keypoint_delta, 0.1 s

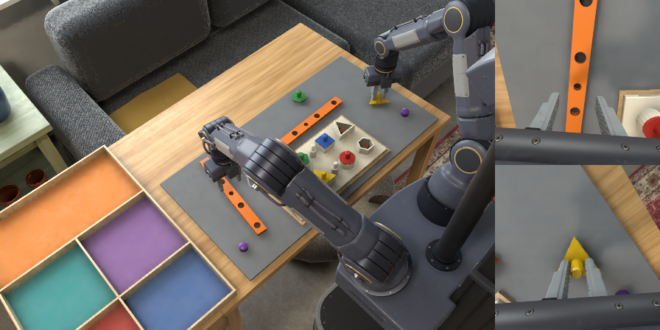R 352 1198 1130, 0 100 0, 99 0 12, 21. L -137 1152 776, 1 100 0, 82 0 57, 50. Base. Camera 1233, -6 81 59, 100 7 0

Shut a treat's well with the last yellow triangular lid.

R500501500511499501489499499 L500500500 B500500500
